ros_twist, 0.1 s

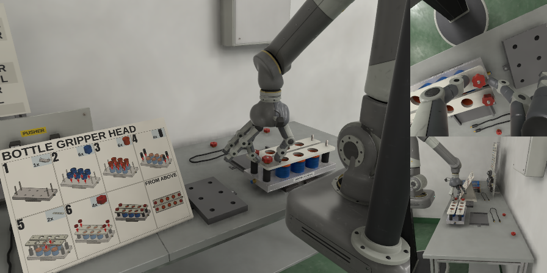R 357 26 132, 0 0 -100, 49 87 0, 39, tips 0 -32 176, 30 125 157, 0 30 178, -30 124 157. Base. Camera -268 625 524, 80 -48 -36, -53 -85 -4

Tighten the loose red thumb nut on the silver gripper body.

twist: {linear: {x: -0.002, y: 0.000, z: -0.006}, angular: {x: 0.01, y: 0.00, z: 1.94}}
gripper: {position: 0.039}
thumb: {thumb_x: 0.000, thumb_y: 0.000, thumb_z: 0.000}
index: {index_x: 0.000, index_y: 0.000, index_z: 0.000}
middle: {middle_x: 0.000, middle_y: 0.000, middle_z: 0.000}
ring: {ring_x: 0.000, ring_y: 0.000, ring_z: 0.000}
cmd_vel: {linear: {x: 0.000, y: 0.000}, angular: {z: 0.00}}
